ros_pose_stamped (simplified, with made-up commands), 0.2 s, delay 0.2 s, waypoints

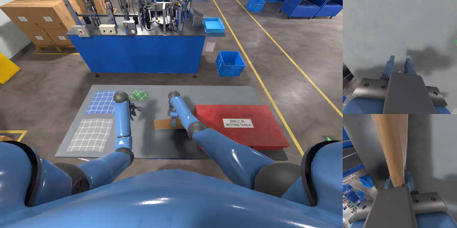R 495 -19 837, -50 0 -86, 86 0 -50, 26. L 520 280 902, 3 0 -100, 94 -34 3, 30. Base. Head 0 58. Camera 98 0 1617, 53 0 -85, 0 -100 0
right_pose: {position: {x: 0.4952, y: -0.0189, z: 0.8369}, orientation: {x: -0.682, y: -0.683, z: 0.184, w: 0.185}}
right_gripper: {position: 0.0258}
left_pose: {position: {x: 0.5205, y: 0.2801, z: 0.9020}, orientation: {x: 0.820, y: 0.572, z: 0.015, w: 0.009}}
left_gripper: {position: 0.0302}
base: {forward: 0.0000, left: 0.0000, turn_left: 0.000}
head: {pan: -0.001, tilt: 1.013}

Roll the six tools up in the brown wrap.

right_pose: {position: {x: 0.4932, y: -0.0189, z: 0.8389}, orientation: {x: -0.684, y: -0.682, z: 0.185, w: 0.182}}
right_gripper: {position: 0.0169}
left_pose: {position: {x: 0.5209, y: 0.2803, z: 0.9019}, orientation: {x: 0.821, y: 0.571, z: 0.012, w: 0.010}}
base: {forward: 0.0003, left: 0.0001, turn_left: 0.000}
head: {pan: 0.012, tilt: 1.012}
